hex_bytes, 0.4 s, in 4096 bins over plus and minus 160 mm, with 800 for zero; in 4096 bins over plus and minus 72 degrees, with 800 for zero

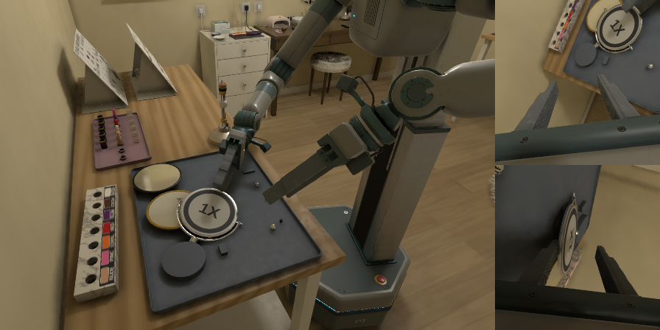R -77 548 652, -30 31 -90, 7 -94 -34, 65. L 62 363 424, -70 71 2, 49 46 74, 70. Base. Camera 614, 0 58 81, 100 0 0

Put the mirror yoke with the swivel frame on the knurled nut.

7C37ED7BB805802802FFF800800800800800800748800800800
